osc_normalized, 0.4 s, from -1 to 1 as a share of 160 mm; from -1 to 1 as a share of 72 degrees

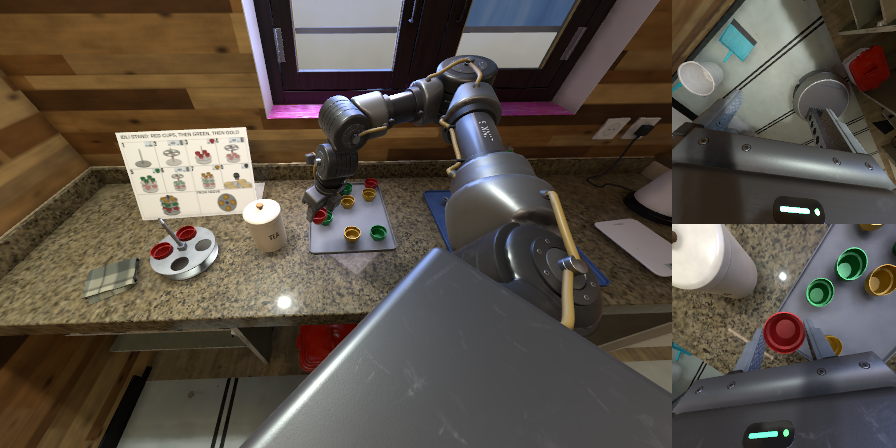R 488 -337 147, 34 4 -94, 10 -99 0, 53. L 338 458 242, 0 0 -100, 0 -100 0, 110. Base. Head -43 47. Camera 109 -55 599, 50 -47 -73, -68 -73 0

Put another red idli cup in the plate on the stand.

[0.136, 0.310, 0.426, -0.001, 0.000, 0.026, 0.22, 0.000, 0.000, 0.000, 0.000, 0.000, 0.000, -1.00, 0.000, 0.000, 0.000, 0.000, 0.000]
